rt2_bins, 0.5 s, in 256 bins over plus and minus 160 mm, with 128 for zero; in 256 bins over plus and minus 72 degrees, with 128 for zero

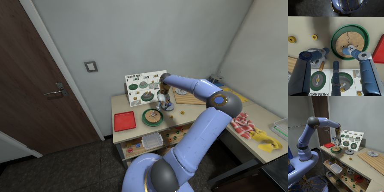R 423 -247 135, 0 -1 -100, 64 77 -1, 40, tips 0 -28 147, 24 14 147, -24 14 146. Base. Camera 16 113 683, 69 -35 -64, -45 -89 0

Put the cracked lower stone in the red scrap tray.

0 145 171 94 128 128 128 183 128 128 128 128 128 128 128 128 128 128 128 128
